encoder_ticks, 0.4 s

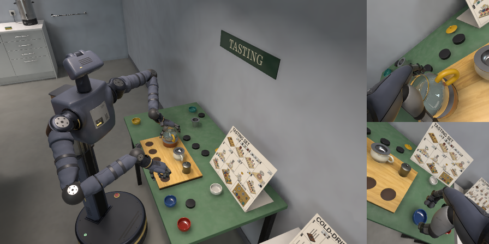R joints 56 40 -69 113 48 -64 30, 502 -66 174, 0 0 -100, 77 64 0, 44, tips 15 17 124, 24 76 125, 6 76 125, -10 40 66, -21 39 59. L joints 60 82 -104 134 19 -81 122, 346 384 98, 0 0 -100, -66 -76 0, 96, tips 15 24 116, 21 -118 117, 4 -118 118, -13 -118 114, -28 -113 96. Torso joints 780. Base. Camera 994 -901 1186, -32 76 -56, 92 39 0
2685,2501,1258,3333,2594,1316,2386,44,15,17,124,24,76,125,6,76,125,-10,40,66,-21,39,59,2725,2976,865,3575,2259,1131,3440,96,15,24,116,21,-118,117,4,-118,118,-13,-118,114,-28,-113,96,780,0,0,2048

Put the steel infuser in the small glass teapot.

2685,2502,1258,3333,2594,1316,2386,44,15,17,124,24,76,125,6,76,125,-10,40,66,-21,39,59,2776,3038,926,3645,2345,1094,3365,96,15,25,116,21,-118,117,4,-118,118,-13,-118,115,-28,-115,93,780,0,0,2048
